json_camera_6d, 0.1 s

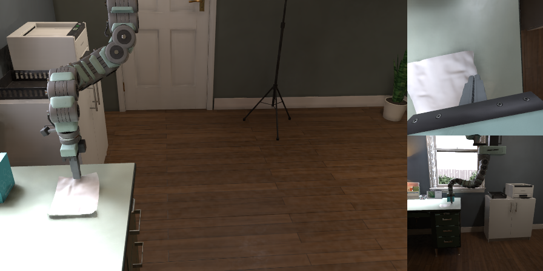R -445 137 1315, -3 85 53, -14 -53 84, 1. Base. Camera 1565, 2 -87 -49
{"arm": {"position": [-0.445, 0.137, 1.315], "rotation": [-0.990, 0.050, -0.130, -0.137, -0.530, 0.837], "gripper": 0.001}, "base": [0.000, 0.000, 0.000]}

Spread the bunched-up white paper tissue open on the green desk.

{"arm": {"position": [-0.445, 0.137, 1.315], "rotation": [-0.990, 0.050, -0.130, -0.137, -0.530, 0.837], "gripper": 0.001}, "base": [0.000, 0.000, 0.000]}
